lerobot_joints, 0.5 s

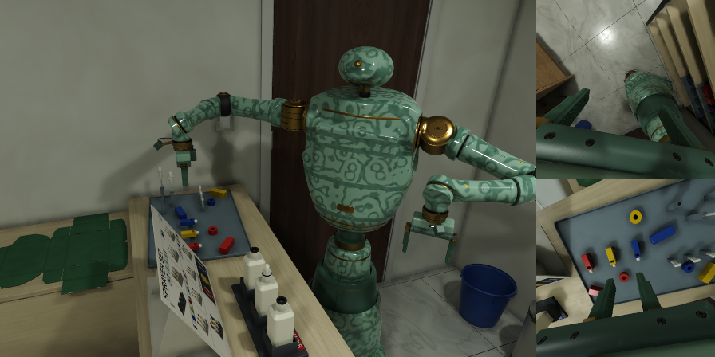R joints 98 99 -94 106 124 -109 94, 316 -550 1073, 1 0 -100, -80 -60 -1, 33. L joints 46 74 -61 144 103 -108 101, 269 282 991, 0 0 -100, 0 -100 0, 110. Torso joints 406. Base. Camera 1371 265 1694, -82 -38 -42, -42 91 1
{"right_j1.pos": 97.6, "right_j2.pos": 99.2, "right_j3.pos": -93.8, "right_j4.pos": 105.6, "right_j5.pos": 124.5, "right_j6.pos": -108.7, "right_j7.pos": 94.1, "right_grip.pos": 30, "left_j1.pos": 45.6, "left_j2.pos": 74.2, "left_j3.pos": -60.5, "left_j4.pos": 143.8, "left_j5.pos": 103.4, "left_j6.pos": -108.3, "left_j7.pos": 101.1, "left_grip.pos": 100, "t1.pos": 406.0, "forward.pos": 0.0, "left.pos": 0.0, "turn_left.pos": 0.0}

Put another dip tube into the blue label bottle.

{"right_j1.pos": 102.6, "right_j2.pos": 107.8, "right_j3.pos": -97.0, "right_j4.pos": 89.8, "right_j5.pos": 123.4, "right_j6.pos": -110.8, "right_j7.pos": 71.0, "right_grip.pos": 30, "left_j1.pos": 45.5, "left_j2.pos": 74.2, "left_j3.pos": -60.6, "left_j4.pos": 143.7, "left_j5.pos": 103.3, "left_j6.pos": -108.3, "left_j7.pos": 101.1, "left_grip.pos": 100, "t1.pos": 406.9, "forward.pos": 0.0, "left.pos": -0.2, "turn_left.pos": 0.0}
